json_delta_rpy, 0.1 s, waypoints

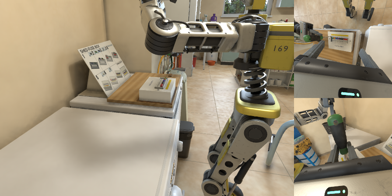R 405 -68 1094, 11 99 -6, 99 -11 0, 27. L 386 120 1194, -15 -39 -91, 3 92 -40, 110. Base. Camera 100 948 1277, 36 -85 -39, -92 -39 -1

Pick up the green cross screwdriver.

{"right": {"position": {"x": -0.3, "y": -0.3, "z": 0.2}, "grip": 0.00}, "left": {"position": {"x": -1.1, "y": -20.9, "z": 5.6}, "rotation": {"roll": 4.1, "pitch": -1.2, "yaw": -1.5}}, "base": {"forward": -0.5, "left": 0.1, "turn_left": 0.0}}
